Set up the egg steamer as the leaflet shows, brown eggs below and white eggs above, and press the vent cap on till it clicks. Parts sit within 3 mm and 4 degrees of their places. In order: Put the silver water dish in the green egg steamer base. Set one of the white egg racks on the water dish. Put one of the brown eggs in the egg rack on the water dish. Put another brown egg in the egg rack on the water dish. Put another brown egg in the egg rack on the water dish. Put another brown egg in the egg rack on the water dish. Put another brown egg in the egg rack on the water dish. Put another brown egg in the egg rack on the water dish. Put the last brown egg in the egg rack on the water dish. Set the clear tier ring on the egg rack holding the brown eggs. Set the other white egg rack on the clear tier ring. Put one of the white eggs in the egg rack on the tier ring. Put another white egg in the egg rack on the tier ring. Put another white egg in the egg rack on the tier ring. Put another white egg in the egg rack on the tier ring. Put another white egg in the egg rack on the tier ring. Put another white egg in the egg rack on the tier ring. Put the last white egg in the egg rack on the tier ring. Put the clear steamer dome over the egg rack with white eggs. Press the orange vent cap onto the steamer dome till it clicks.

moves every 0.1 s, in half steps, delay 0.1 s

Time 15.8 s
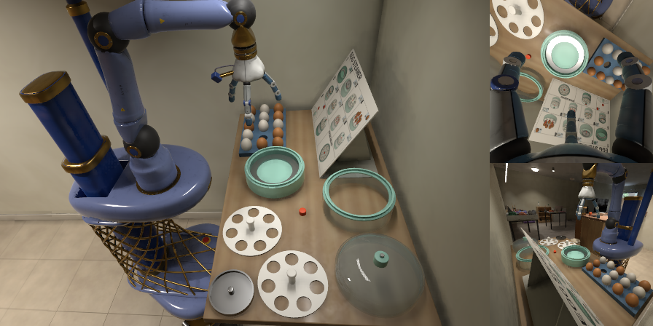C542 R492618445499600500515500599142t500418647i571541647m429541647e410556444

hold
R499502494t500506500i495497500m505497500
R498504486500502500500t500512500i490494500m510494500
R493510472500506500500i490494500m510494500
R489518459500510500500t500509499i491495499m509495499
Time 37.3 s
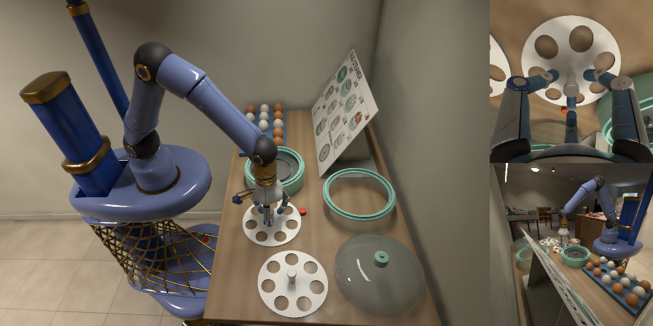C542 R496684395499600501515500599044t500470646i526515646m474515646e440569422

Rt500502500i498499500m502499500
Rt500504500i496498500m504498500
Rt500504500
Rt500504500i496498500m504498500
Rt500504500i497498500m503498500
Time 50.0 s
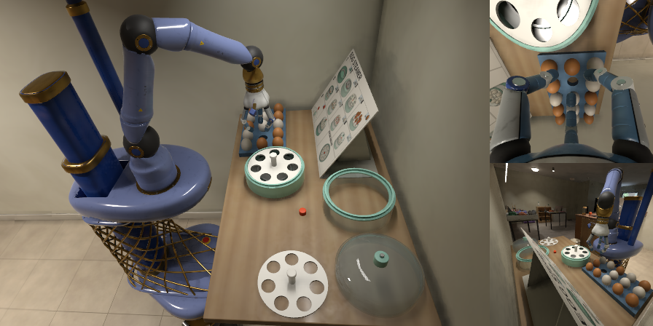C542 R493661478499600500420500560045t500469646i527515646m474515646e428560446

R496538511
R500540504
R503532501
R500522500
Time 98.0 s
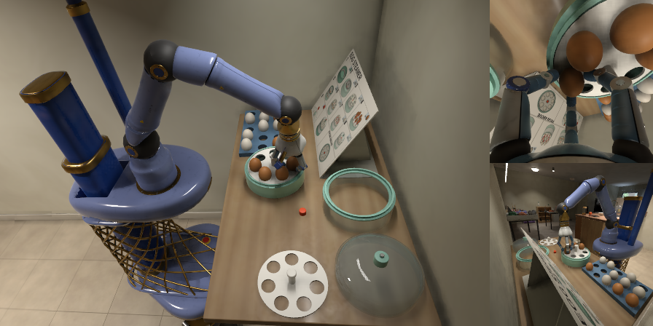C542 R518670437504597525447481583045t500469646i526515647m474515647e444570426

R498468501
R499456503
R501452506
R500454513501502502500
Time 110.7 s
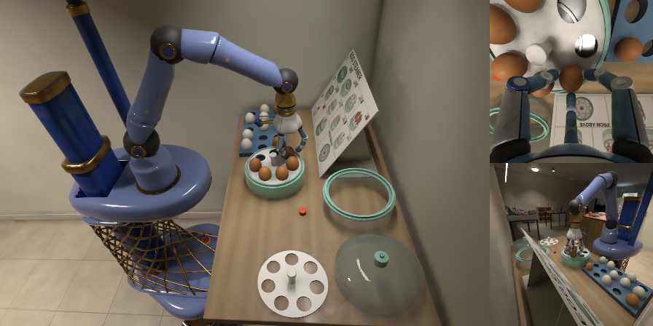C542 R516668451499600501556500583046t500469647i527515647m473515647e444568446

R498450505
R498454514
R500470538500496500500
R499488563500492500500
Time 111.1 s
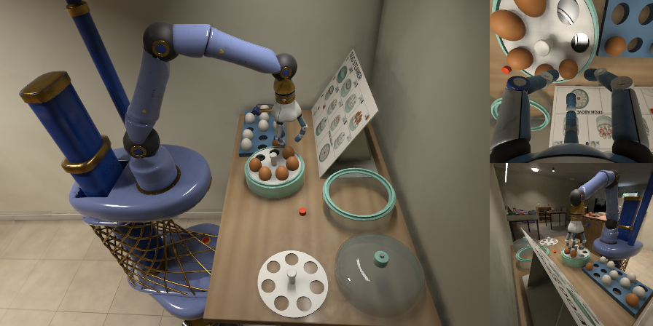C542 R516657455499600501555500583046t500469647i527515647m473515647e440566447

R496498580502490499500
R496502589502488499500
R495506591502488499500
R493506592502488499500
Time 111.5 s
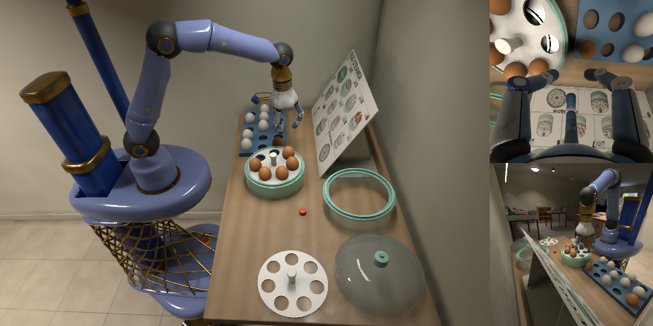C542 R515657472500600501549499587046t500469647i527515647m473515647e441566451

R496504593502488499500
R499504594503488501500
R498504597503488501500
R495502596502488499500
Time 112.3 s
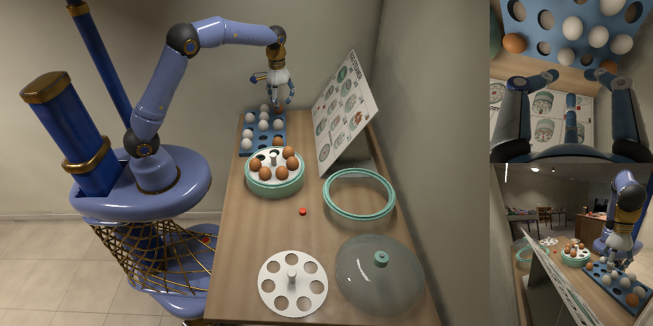C542 R514659514499600502533498594046t500469647i527515647m473515647e449575467

R497506586504488498500
R498512574502490499500
R498520556502492499500
R498528537
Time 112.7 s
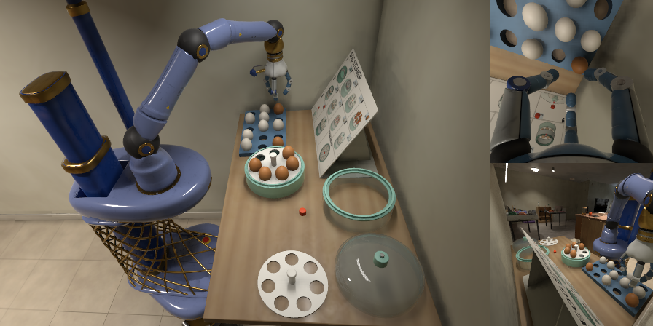C542 R513662533499600503524497597046t500469647i527515647m473515647e453584478

R499534521502498499500
R500538509
R501532502
R500520500
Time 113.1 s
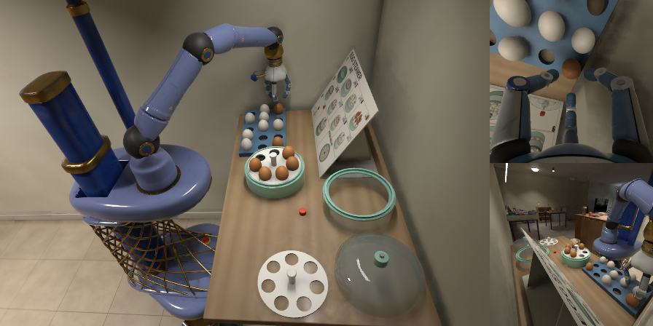C542 R513669536499600504523497597046t500469647i527515647m473515647e455587480

R500510500
hold
hold
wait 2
R502506499
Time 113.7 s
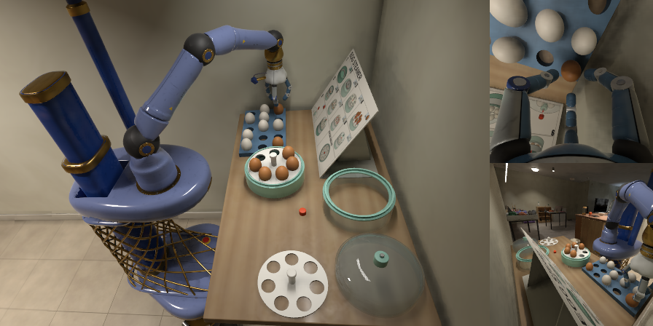C542 R513671536500600504523496597046t500469647i527515647m473515647e455587481

R502514499
R500522500
R500526500
R500526500
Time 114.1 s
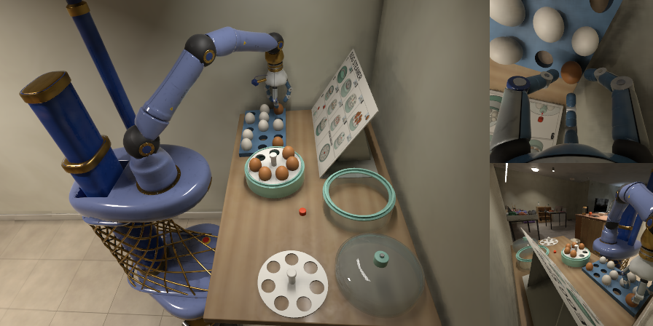C542 R513674536499600504523496597046t500469647i527515647m473515647e456588481

R500526500
R500524500
R503518501
R500508500
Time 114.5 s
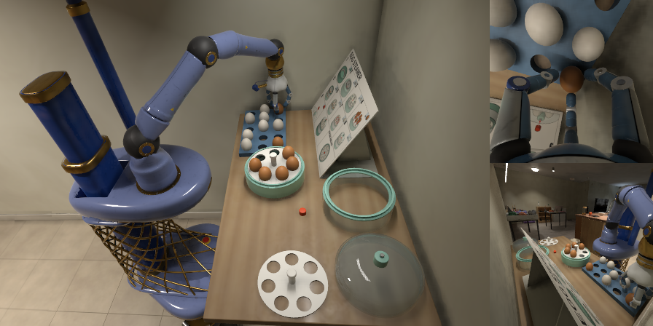C542 R513680536499600504523496597046t500469647i527515647m473515647e457591482

hold
hold
hold
Rt500503500i497499500m503499500
Rt500505500i495497500m505497500
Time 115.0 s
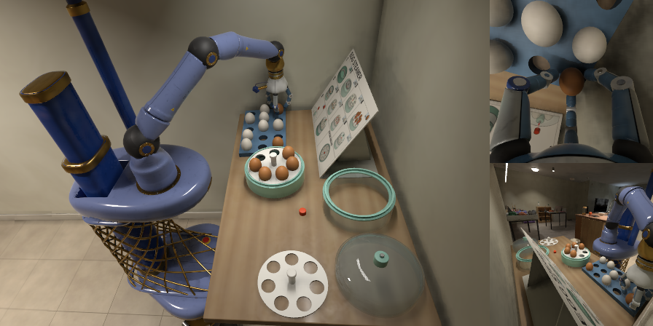C542 R513681536499600504523496597046t500469647i527515647m473515647e457591482

Rt500505500m505497500
Rt500505500i495497500m505497500
Rt500502499i497499499m503499499
Rt500505498i493496497m507496497
Rt500507497i491495496m510495495
hold
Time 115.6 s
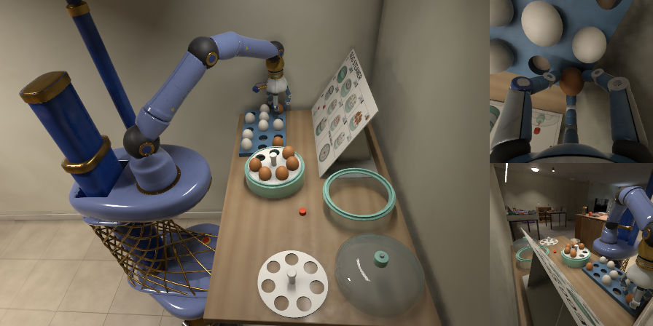C542 R513681536500600504523496597037t500474646i523513647m477513647e457591482

hold
R500492500m508495497
R500480500
R500464500
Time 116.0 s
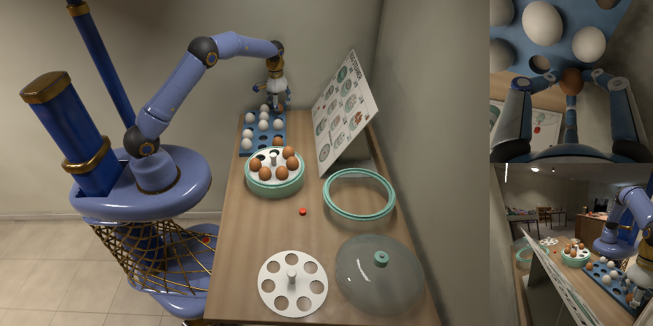C542 R513680536500600504523496597036t500474646i523513647m477513646e457591482

R499452498
R499444498
R500438500
R500438500
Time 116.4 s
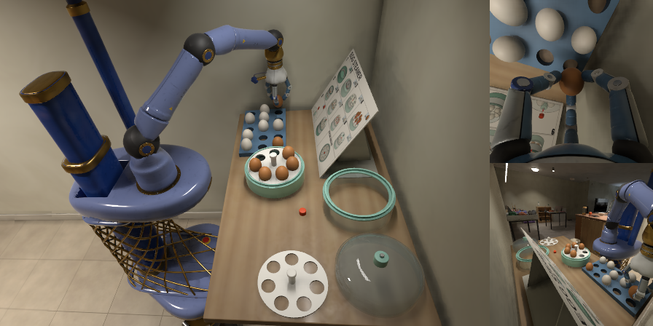C542 R513669536500600504523496597036t500474646i523513647m477513647e455587480

R500438500
R498440492
R494448478500498500500
R490460456500490500500
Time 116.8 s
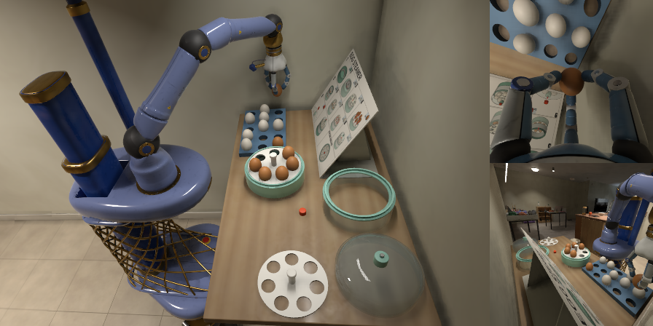C542 R513656535500600504523496597036t500474646i523513647m477513647e453584479

R484474434498484501500
R480488421498480501500
R476498414500480500500
R476500409500480500500
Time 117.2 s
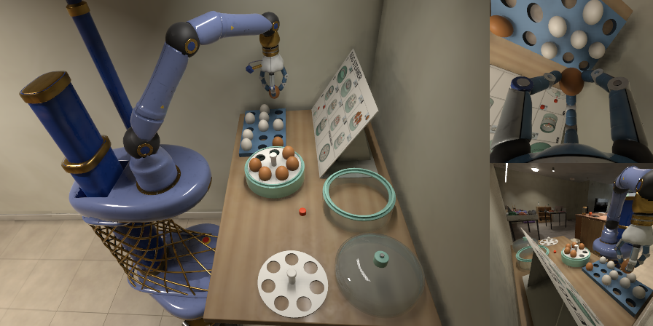C542 R509651520500600504511496599036t500474646i523513647m477513647e448575469

R473500408498480501500
R475500408498480501500
R478498408499480503500
R480498408499480503500
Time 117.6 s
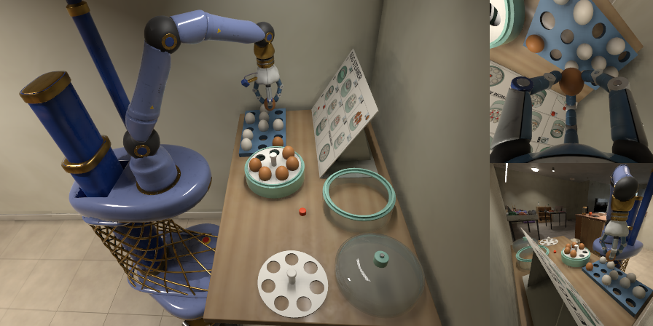C542 R503651497499600504493496600036t500474646i523513647m477513647e436564455

R480500408498480501500
R478498408498480501500
R476496409498478501500
R476498409498478501500
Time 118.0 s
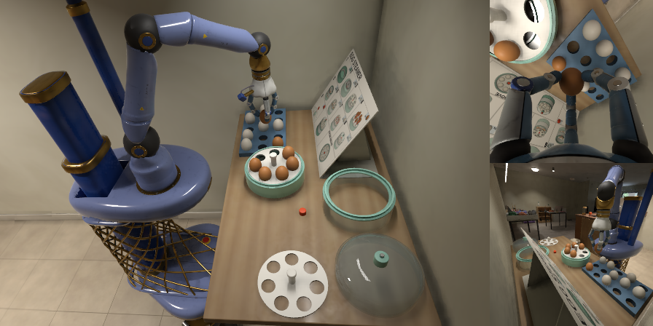C542 R498651477498600504477496597036t500474646i523513647m477513647e427560448

R477500411498480501500
R480500417498482501500
R482500426498484501500
R487508446498488501500
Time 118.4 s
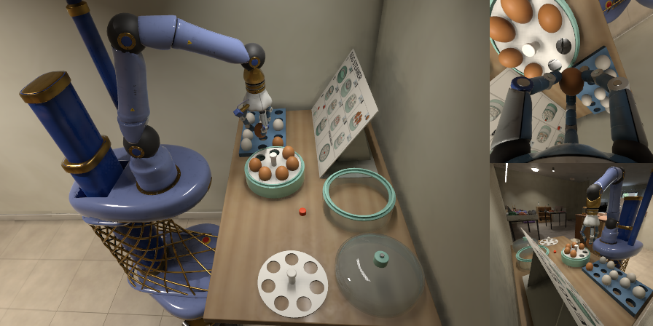C542 R493651458498600503464496593036t500474646i523513647m477513647e420558444

R492520464498492501500
R497528479
R498534492
R499536498500500500500
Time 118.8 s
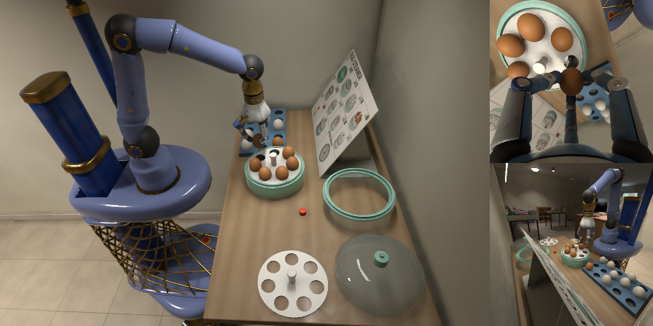C542 R492656453498600503460496592036t500474646i523513647m477513647e420558443

R499534498
R499534498
R500534500m509497497
R498526501
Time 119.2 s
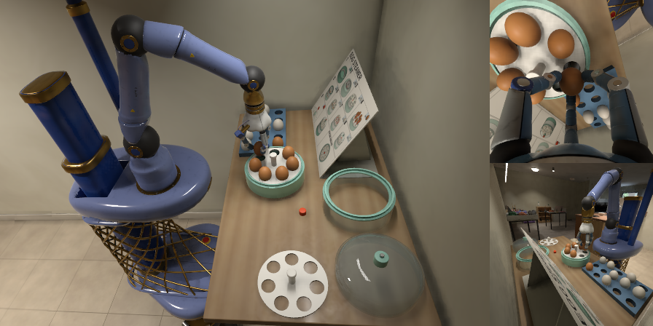C542 R492665453497600503460496592036t500474646i523513647m477513647e425559443

R498518501
R498510501
hold
hold
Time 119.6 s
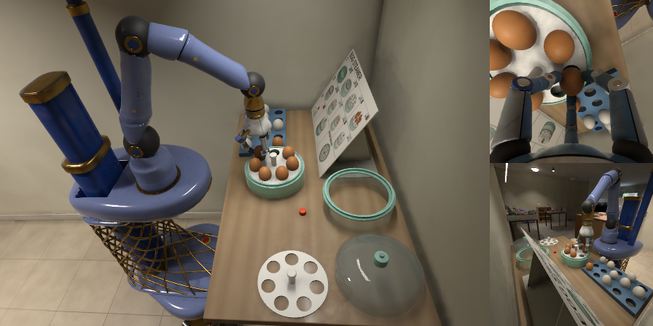C542 R492668453497600503460496592036t500475646i523513647m477513647e426559443

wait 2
R500500500
R500504500
R500506500i491496496m508495497
R500506500
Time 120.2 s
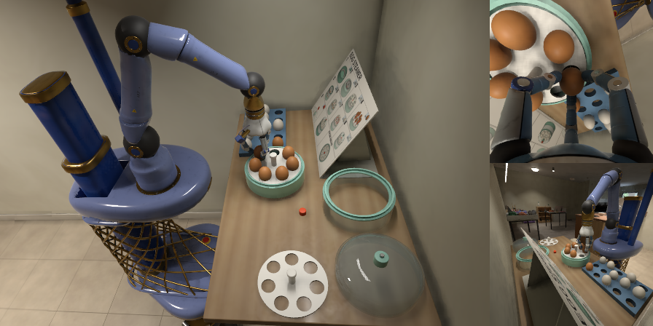C542 R492669453498600503460496592036t500475646i523513647m477513647e427560442

R497504499
R497504499
hold
R500502500
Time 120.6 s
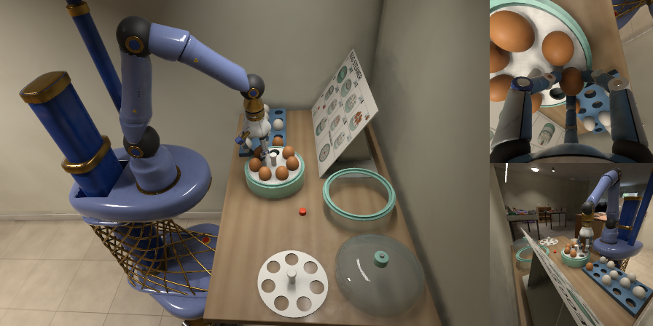C542 R491670453498600503460496592036t500475646i523513646m477513647e427560442

R500502500
R500502500
R500502500
R500502500
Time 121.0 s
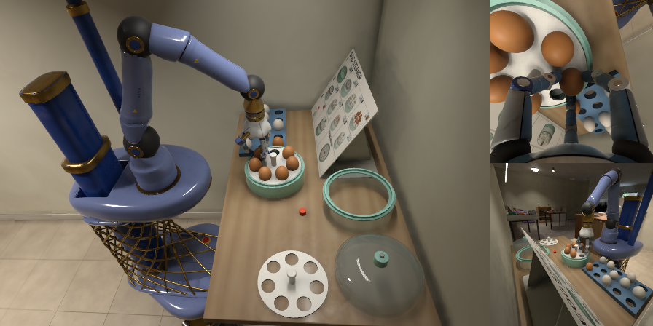C542 R491670453498600503460496592036t500475646i523513646m477513647e428560442

R500500500
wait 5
Ri492496497m508497497
R498500501t500503499i496498499m504498499
Rt500499500i501500500m499500500
Ri501501500
Rt500498500i502501500m499501500
Rt500498500i502501500m499501500
Rt500498500i502502500m498502500
Rt500498500i501501500
Rt500499500
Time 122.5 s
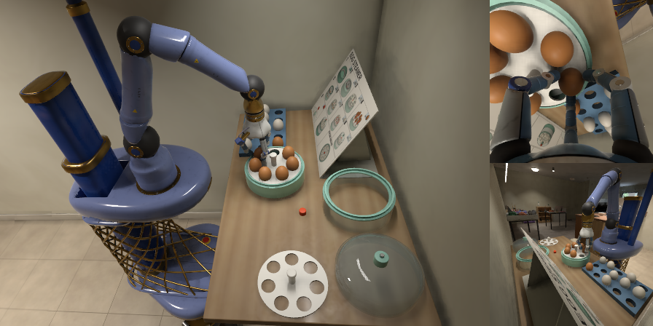C542 R491671453498600503460496592043t500471647i525515646m474514647e427560442

Rt500499500
Rt500499500i501500500
hold
Rm500501500
hold
R500494500
R500486500
R500474500
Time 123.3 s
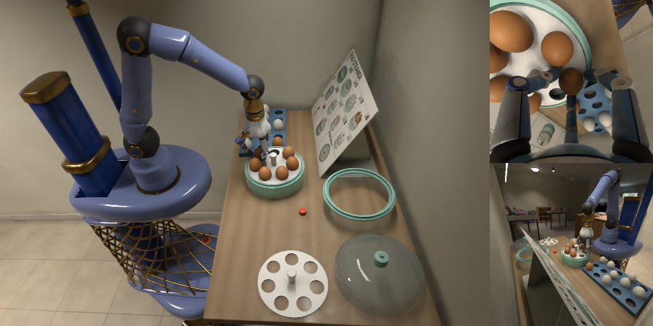C542 R491670453498600503460496592045t500469647i526515646m473516647e427560442

R500462500
R501454502
R503452507500498500500
R516464523500492500500
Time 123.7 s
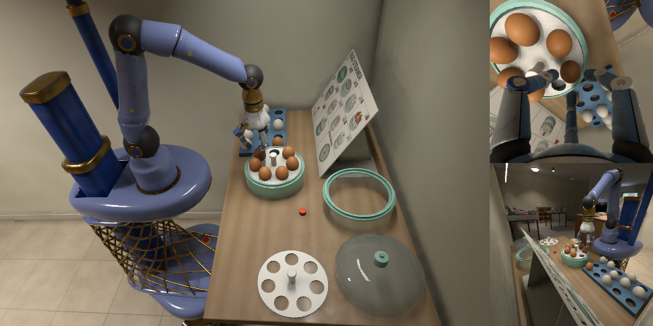C542 R492661453498600503460497592045t500469647i526515646m473516647e423558443

R529484546498482501500
R539502563497474499500
R546510571499472498500
R547510569499472498500
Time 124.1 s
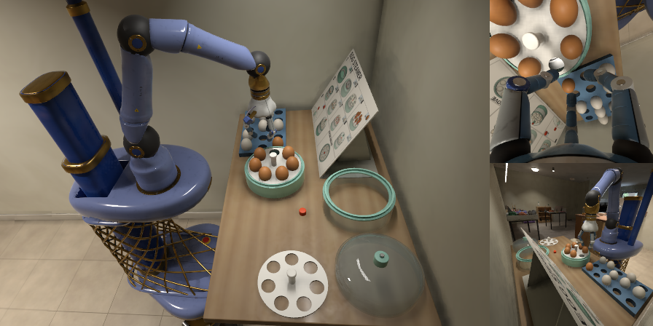C542 R498658464498600501447498585045t500469647i526515646m473516647e427560444

R544512563498472496500
R536518551498478496500
R524528535499488498500
R513534518502494499500
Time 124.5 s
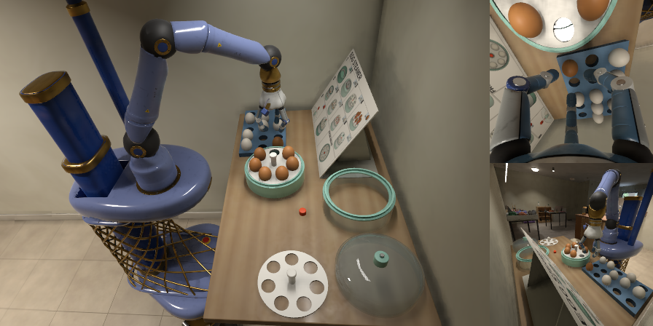C542 R508663478498600499432500573045t500469647i526515646m473516647e440566449

R505538506
R501534502
R501524502
R500514500499500498500
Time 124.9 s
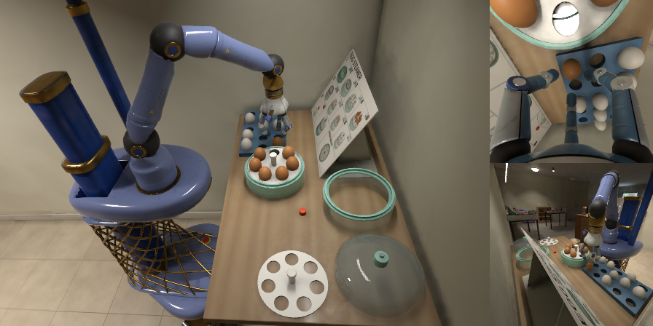C542 R508670479499600500431499573045t500469647i526515646m473516647e444568449

hold
hold
hold
hold
R500506500
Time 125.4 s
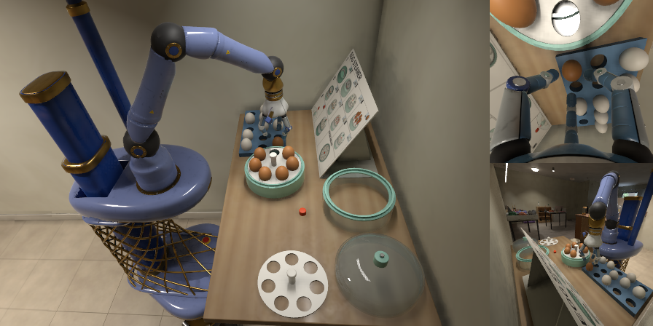C542 R508671479499600500431500573045t500469647i526515646m473516647e444568449

R500516500
R500522500
R500526500
R498528501
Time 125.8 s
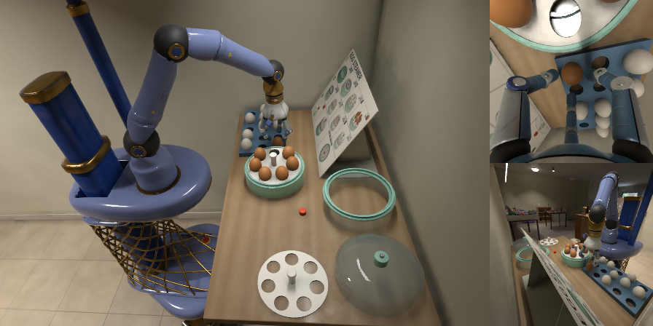C542 R509674479499600499431500573045t500469647i526515646m473516647e446569449

R498528501
R499522498
R500516500
R500508500
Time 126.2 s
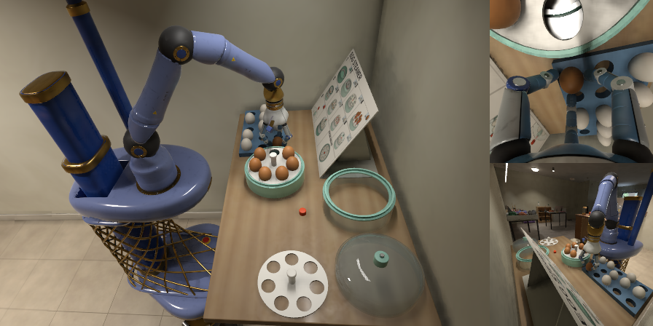C542 R508680479499600500431500573045t500469647i526515646m473516647e449571450

hold
hold
R500500500t500503500i498499500m503498500
Rt500505500i496498500m505497500
hold
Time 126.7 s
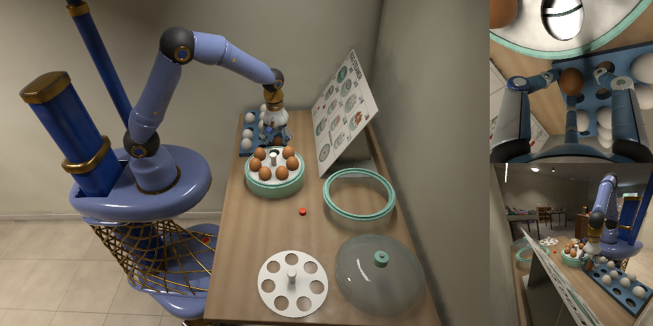C542 R508681479499600500431500573043t500471647i526515646m474515647e449571450

Rt500505500i496498500m505497500
Rt500502500i498499500m503498499
Rt500505498i494497498m507496497
Rt500506497i492495496m509494495
Rm509495496
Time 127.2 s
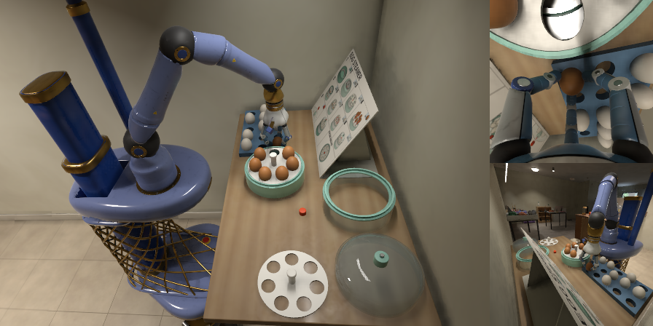C542 R508681479499600500431500573037t500474647i524514647m477513647e449571450

hold
Rt500506498m508496497
R499492498i493496498
R499480498
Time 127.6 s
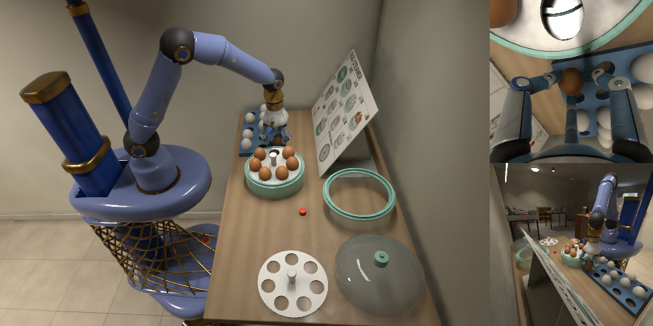C542 R508681479499600500431500573036t500474646i523513646m478513646e449571450

R498462501
R498448501
R498442501
R498438501
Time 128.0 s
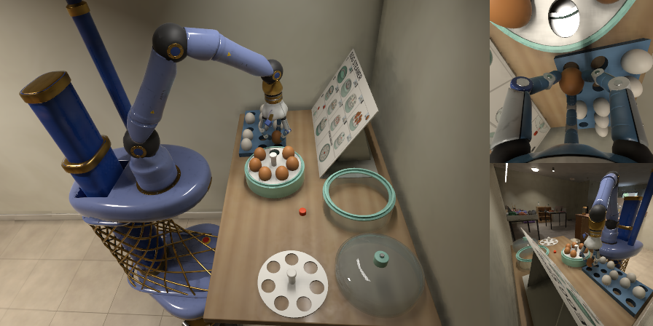C542 R508672479500600500431500573036t500474646i524513646m478513646e445568449

R499438498
R500440496
R497444490501502502500
R496452482501506502500
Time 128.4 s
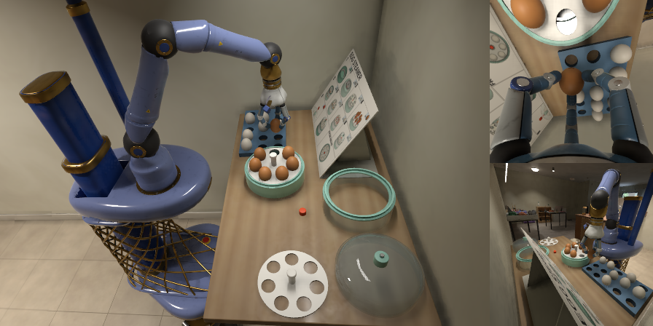C542 R508658478500600500431500573036t500474646i524513646m478513646e439565448

R496466473500518500500
R495482467498530501500
R493490463498534501500
R492494460500534500500
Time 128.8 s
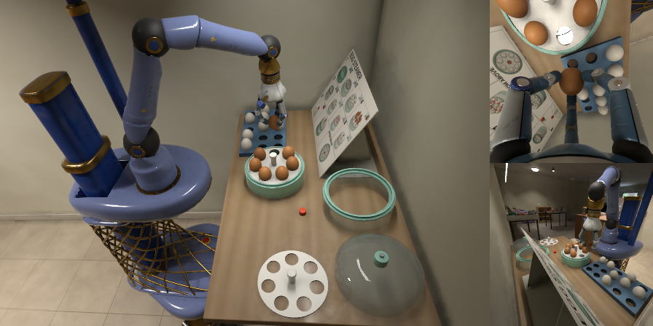C542 R507652472499600500444500583036t500474646i524513646m478513646e434563447

R491496453500536500500
R493500452500534500500i492496497m507495497
R493508459500530500500
R495516467499526503500
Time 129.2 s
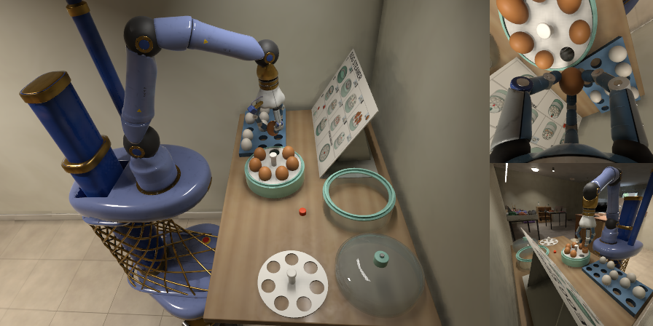C542 R505652462500600500468500595036t500474646i523513646m478513646e430561445

R497526479499514503500
R499534489
R498536496
R500536500
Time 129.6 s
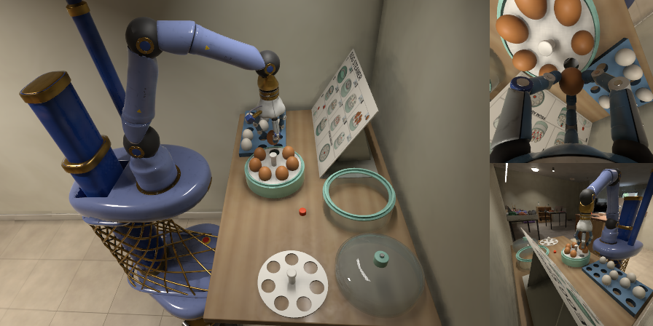C542 R504659458498600500477500597036t500474646i523513646m478513646e432562444

R501536502
R500534500
R500528500
R500520500
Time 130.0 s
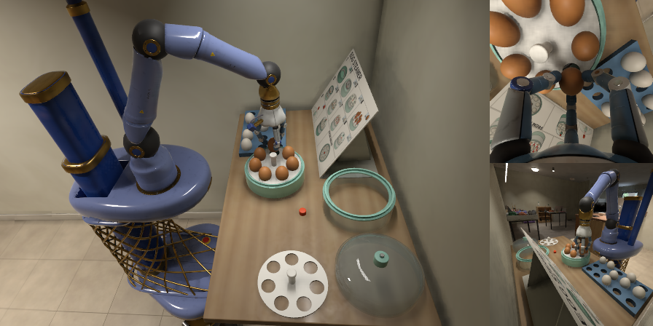C542 R504667458498600500476500597036t500474646i523513646m478513646e436563444

R500510500
hold
hold
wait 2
R500502500
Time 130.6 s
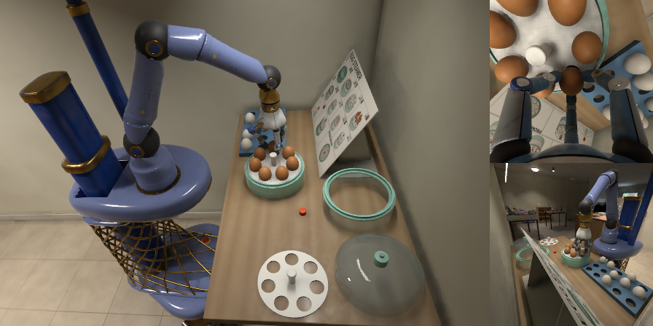C542 R504668458499600500476500597036t500474646i523513646m478513646e437564444

R500504500
R499506498
R499506498
R500504500
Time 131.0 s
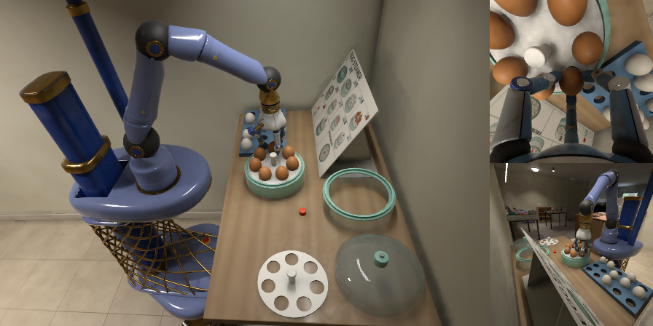C542 R504669458499600500476500597036t500474646i523513646m478513646e437564444

R500504500
R500504500
R499504498
hold
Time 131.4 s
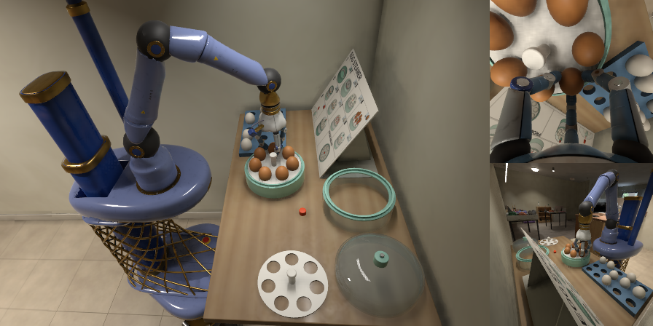C542 R504670458499600500476500597036t500474646i523513646m478513646e438564444

R500502500
R500500500
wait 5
Rt500503499i496497499m504498499
Rt500499500i499500500m501500500
Ri501501500m499500500
Rt500498500i502501500m499501500
Rt500498500m498501500
Rt500498500i502501500
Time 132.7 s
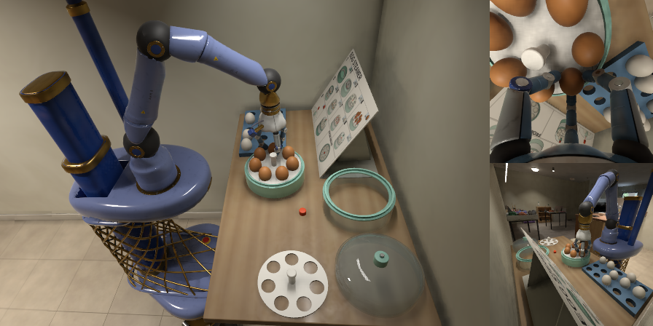C542 R504670458499600500476500597040t500472646i525515646m476514647e438564444

Rm498501500
Rt500499500
Rt500499500
Rt500499500
Rt500499500
Rm499500500
hold
R500496500
R500488500
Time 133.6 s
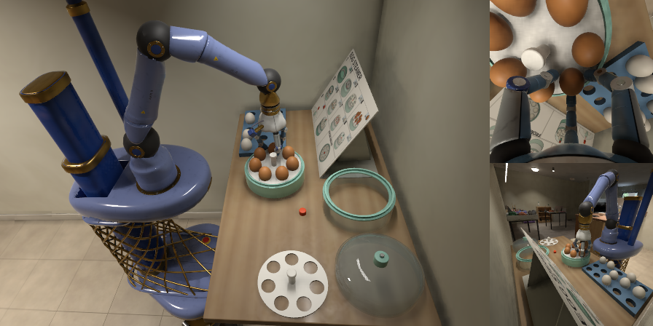C542 R504670458499600500476500597045t500469646i526515647m473515647e437564444

R500478500
R500468500
R500462500
R500462500
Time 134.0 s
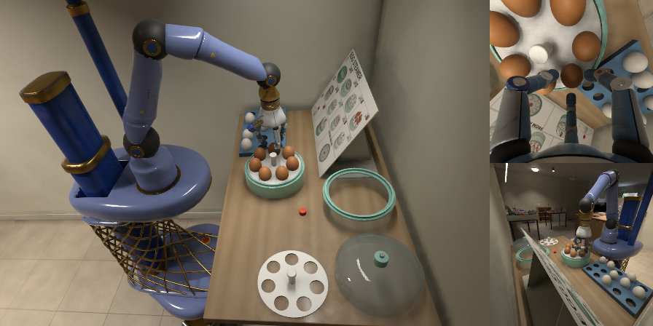C542 R504665458499600500476500597045t500469646i526515647m473515647e435563444

R501466502
R501476502
R500486500
hold
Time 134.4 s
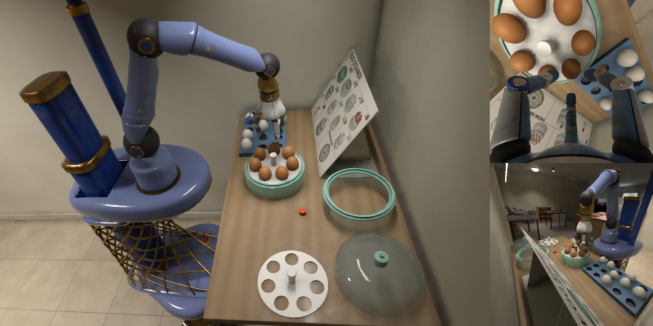C542 R504658458499600500476500597045t500469646i526515647m473515647e432562444

hold
hold
R500496500
R500486500e497484499
R497470499e498468501
